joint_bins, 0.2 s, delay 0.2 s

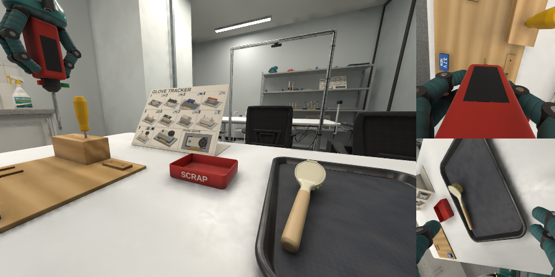R joints 156 117 -117 124 -53 60 -39, 437 -257 960, 23 60 -77, -27 -72 -64, 109, tips 0 -64 145, 12 63 146, -12 62 147. L joints 119 141 -70 114 -65 108 19, 263 526 1005, 0 -1 -100, 97 24 0, 35, tips 0 25 145, 12 -27 146, -12 -27 146. Torso joints 348. Base. Head 34 12. Camera 168 53 923, 81 55 -20, 56 -83 0

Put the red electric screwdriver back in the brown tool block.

128 128 128 128 128 128 128 222 128 128 128 128 128 128 128 128 128 126 129 122 108 121 127 98 41 128 128 128 128 128 128 128 128 128 128 128 128 128 128 128
